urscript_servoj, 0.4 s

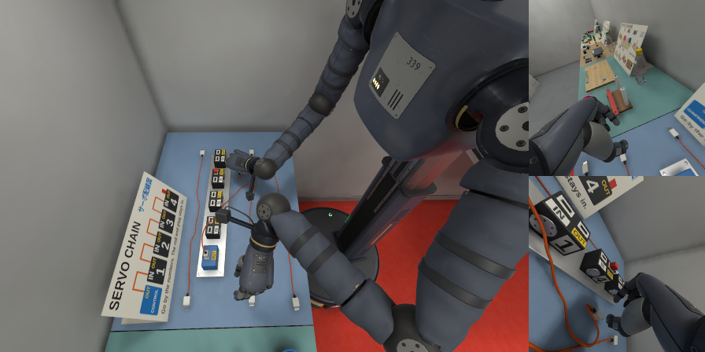R joints 4 12 -40 82 -44 -89 64, 422 -248 780, -13 -55 -82, 87 -46 18, 12, tips 15 28 125, 16 66 125, 6 43 74, -10 40 66, -22 39 60. L joints 33 35 -65 108 5 -108 142, 490 219 922, 35 -7 -93, -18 -98 0, 17, tips 15 -24 125, 15 -69 126, 7 -43 74, -10 -40 66, -22 -39 59. Torso joints 839. Base. Camera 471 370 1560, -15 -57 -81, -98 22 2
servoj([0.0678, 0.2064, -0.6910, 1.4349, -0.7686, -1.5480, 1.1090]) # right
rq_move(222) # right
set_thumb([0.015, 0.028, 0.125]) # right
set_index([0.016, 0.066, 0.125]) # right
set_middle([0.006, 0.043, 0.074]) # right
set_ring([-0.010, 0.040, 0.066]) # right
set_little([-0.022, 0.039, 0.060]) # right
servoj([0.5813, 0.6131, -1.1427, 1.8843, 0.0951, -1.8790, 2.4821]) # left
rq_move(210) # left
set_thumb([0.015, -0.024, 0.125]) # left
set_index([0.015, -0.069, 0.126]) # left
set_middle([0.007, -0.043, 0.074]) # left
set_ring([-0.010, -0.040, 0.066]) # left
set_little([-0.022, -0.039, 0.059]) # left
set_torso([0.839])
set_base([0.000, 0.000, 0.0000])

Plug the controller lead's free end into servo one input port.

servoj([0.0684, 0.2051, -0.6911, 1.4228, -0.7686, -1.5371, 1.1156]) # right
rq_move(223) # right
set_index([0.015, 0.066, 0.125]) # right
set_little([-0.021, 0.039, 0.060]) # right
rq_move(211) # left
set_ring([-0.010, -0.040, 0.065]) # left
